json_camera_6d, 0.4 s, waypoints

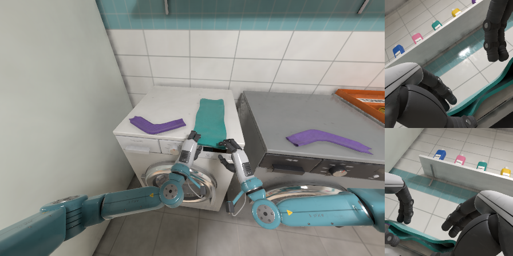R 114 88 496, -42 -22 88, 7 -97 -21, 36, tips 15 21 124, 21 72 126, 4 72 126. L 20 59 538, 31 -21 93, -6 97 25, 31, tips 31 -23 125, 21 -69 126, 4 -68 125. Base. Head 9 40. Camera 396, 0 -76 -65
{"right": {"position": [0.114, 0.088, 0.496], "rotation": [-0.903, 0.029, -0.428, 0.069, -0.975, -0.213], "gripper": 0.036, "thumb": [0.015, 0.021, 0.124], "index": [0.021, 0.072, 0.126], "middle": [0.004, 0.072, 0.126]}, "left": {"position": [0.020, 0.059, 0.538], "rotation": [0.950, 0.135, -0.283, -0.065, 0.967, 0.246], "gripper": 0.031, "thumb": [0.031, -0.023, 0.125], "index": [0.021, -0.069, 0.126], "middle": [0.004, -0.068, 0.125]}, "base": [0.000, 0.000, 0.000], "head": [0.149, 0.701]}

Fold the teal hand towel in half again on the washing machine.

{"right": {"position": [0.114, 0.088, 0.496], "rotation": [-0.904, 0.029, -0.428, 0.069, -0.975, -0.213], "gripper": 0.037, "thumb": [0.016, 0.021, 0.124], "index": [0.021, 0.073, 0.126], "middle": [0.004, 0.072, 0.125]}, "left": {"position": [0.018, 0.064, 0.540], "rotation": [0.950, 0.138, -0.281, -0.065, 0.965, 0.254], "gripper": 0.031, "thumb": [0.032, -0.023, 0.125], "index": [0.021, -0.069, 0.126], "middle": [0.004, -0.068, 0.125]}, "base": [0.000, 0.000, 0.000], "head": [0.148, 0.701]}
